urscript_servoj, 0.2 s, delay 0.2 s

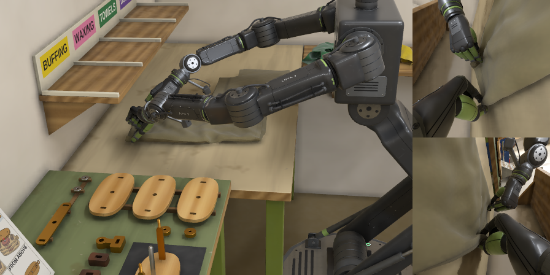R joints 70 22 -85 55 102 -26 -83, 697 -69 17, 65 0 -76, 7 100 6, 0, tips 14 43 125, 16 58 126, 6 44 70, -9 41 62, -21 39 56. L joints 70 19 -82 49 96 -26 -68, 715 84 16, 56 5 -83, -27 95 -13, 0, tips 14 -36 125, 16 -52 126, 6 -45 63, -10 -43 55, -22 -42 51. Torso joints 380. Base. Camera 172 1660 855, 17 -87 -46, -98 -17 -4
servoj([1.2282, 0.3764, -1.4844, 0.9562, 1.7751, -0.4452, -1.4487]) # right
rq_move(255) # right
set_thumb([0.014, 0.043, 0.125]) # right
set_index([0.016, 0.058, 0.126]) # right
set_middle([0.006, 0.044, 0.070]) # right
set_ring([-0.009, 0.041, 0.062]) # right
set_little([-0.021, 0.039, 0.056]) # right
servoj([1.2234, 0.3328, -1.4334, 0.8513, 1.6749, -0.4552, -1.1896]) # left
rq_move(255) # left
set_thumb([0.014, -0.036, 0.125]) # left
set_index([0.016, -0.052, 0.126]) # left
set_middle([0.006, -0.045, 0.063]) # left
set_ring([-0.010, -0.043, 0.055]) # left
set_little([-0.022, -0.042, 0.051]) # left
set_torso([0.380])
set_base([0.000, 0.000, 0.0000])

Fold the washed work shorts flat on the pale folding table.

servoj([1.2314, 0.3885, -1.4922, 0.9754, 1.7654, -0.4394, -1.4252]) # right
set_thumb([0.016, 0.055, 0.120]) # right
set_index([0.018, 0.044, 0.122]) # right
set_middle([0.007, 0.044, 0.064]) # right
set_ring([-0.010, 0.041, 0.057]) # right
set_little([-0.021, 0.041, 0.053]) # right
servoj([1.2298, 0.3443, -1.4443, 0.8744, 1.6578, -0.4499, -1.1616]) # left
rq_move(254) # left
set_thumb([0.016, -0.051, 0.120]) # left
set_index([0.018, -0.039, 0.121]) # left
set_middle([0.006, -0.045, 0.062]) # left
set_little([-0.022, -0.041, 0.051]) # left
set_base([0.000, 0.000, -0.0002])
